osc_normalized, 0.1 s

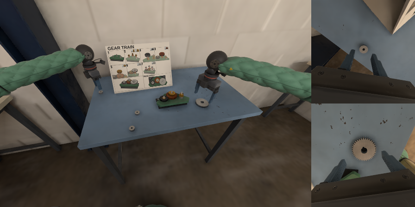R 679 -255 63, -1 2 -100, -83 -56 0, 97. L 763 408 59, 0 0 -100, -71 -71 0, 44. Camera 145 4 486, 73 3 -68, 4 -100 0

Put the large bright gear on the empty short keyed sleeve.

[-0.003, -0.009, 0.002, -0.011, -0.007, -0.014, -0.77, 0.000, 0.000, 0.000, 0.000, 0.000, 0.000, 0.19]
